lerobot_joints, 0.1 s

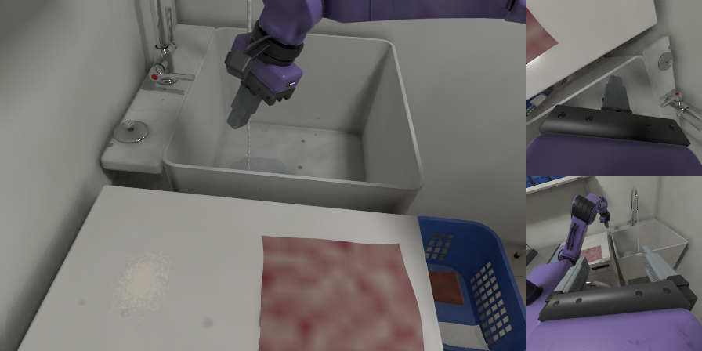R joints 110 70 115 123 139 53 -39, 344 -63 1212, 8 98 -19, 100 -8 -2, 94. L joints 141 0 -77 93 53 -68 -98, 319 679 999, -2 37 -93, 59 75 29, 0. Torso joints 597. Camera -191 597 1396, 70 6 -71, 11 -99 3
{"right_j1.pos": 109.9, "right_j2.pos": 69.5, "right_j3.pos": 114.7, "right_j4.pos": 123.0, "right_j5.pos": 138.5, "right_j6.pos": 53.4, "right_j7.pos": -38.7, "right_grip.pos": 100, "left_j1.pos": 140.7, "left_j2.pos": 0.0, "left_j3.pos": -77.1, "left_j4.pos": 93.2, "left_j5.pos": 53.0, "left_j6.pos": -68.3, "left_j7.pos": -97.8, "left_grip.pos": 0, "t1.pos": 597.2}

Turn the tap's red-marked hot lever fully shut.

{"right_j1.pos": 110.0, "right_j2.pos": 69.5, "right_j3.pos": 114.7, "right_j4.pos": 123.0, "right_j5.pos": 138.6, "right_j6.pos": 53.5, "right_j7.pos": -38.7, "right_grip.pos": 100, "left_j1.pos": 135.7, "left_j2.pos": -0.6, "left_j3.pos": -74.2, "left_j4.pos": 93.8, "left_j5.pos": 53.0, "left_j6.pos": -54.8, "left_j7.pos": -111.0, "left_grip.pos": 0, "t1.pos": 596.9}
